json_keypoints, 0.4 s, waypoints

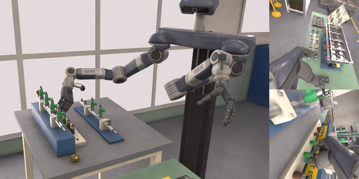R 519 -550 56, 52 -19 -83, 35 94 0, 4, tips 15 33 124, 16 59 124, 6 44 72, -10 40 63, -21 39 57. L 475 267 273, 66 -31 -68, -6 -93 36, 96, tips 15 12 123, 21 -106 124, 4 -106 125, -13 -107 122, -28 -104 102. Base. Camera 1414 557 647, -78 -54 -31, -58 81 4
{"right": {"points": [455.8, -527.0, 155.5, 514.5, -561.6, 56.0, 522.9, -539.2, 56.1], "thumb": [15.0, 32.6, 123.6], "index": [15.9, 59.4, 124.2], "middle": [6.1, 43.6, 71.7], "ring": [-10.1, 39.8, 63.5], "little": [-20.7, 38.9, 57.0]}, "left": {"points": [395.8, 304.2, 354.6, 471.7, 213.2, 293.7, 479.0, 321.1, 251.8], "thumb": [15.0, 12.0, 123.1], "index": [21.1, -105.7, 124.2], "middle": [4.0, -106.3, 125.3], "ring": [-12.6, -106.9, 121.6], "little": [-28.1, -104.4, 102.2]}, "base": [0.0, 0.0, 0.000]}

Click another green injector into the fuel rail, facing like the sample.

{"right": {"points": [468.5, -505.8, 195.5, 512.1, -557.9, 96.1, 525.3, -542.8, 96.0], "thumb": [16.0, 39.5, 122.5], "index": [17.1, 52.7, 123.0], "middle": [6.1, 43.7, 67.0], "ring": [-9.9, 39.9, 58.9], "little": [-19.7, 38.8, 54.0]}, "left": {"points": [395.3, 304.5, 354.6, 471.3, 213.4, 293.9, 478.7, 321.2, 251.9]}, "base": [0.2, 0.1, 0.000]}
